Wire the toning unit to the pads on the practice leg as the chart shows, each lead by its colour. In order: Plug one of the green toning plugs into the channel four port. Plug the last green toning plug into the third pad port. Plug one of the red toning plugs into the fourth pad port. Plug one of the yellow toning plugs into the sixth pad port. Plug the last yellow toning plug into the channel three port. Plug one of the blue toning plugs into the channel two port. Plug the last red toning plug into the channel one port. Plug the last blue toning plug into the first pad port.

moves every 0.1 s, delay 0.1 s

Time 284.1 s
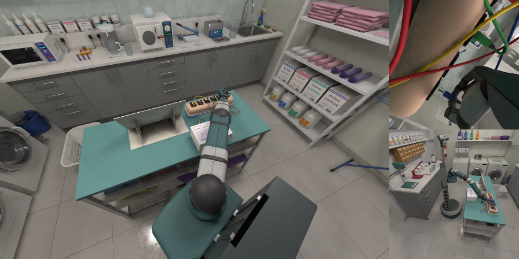C550 R570674492576514563438486577000t517535606i519555608m507545563e531620364 E456550

hold
hold
hold
hold
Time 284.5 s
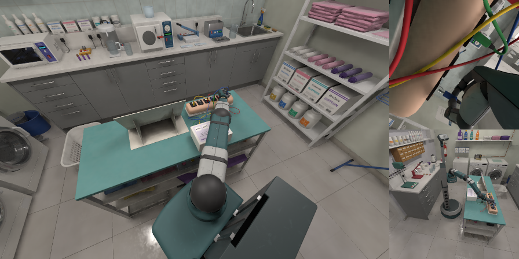C550 R570674492576514563438486577000t517535606i519555608m507545563e531620364 E456550

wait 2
R500501500
R501501499
R500503499
R500504499
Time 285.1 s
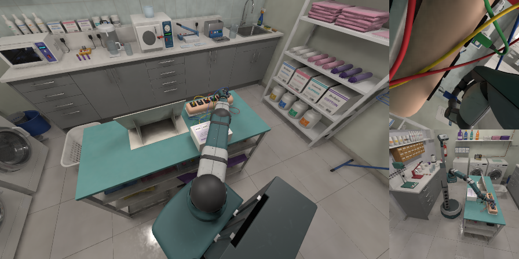C550 R570675492576514563438486577000t517535606i519555608m507545563e531620364 E456550

R500505500
R500504500
R500504500
R500504499
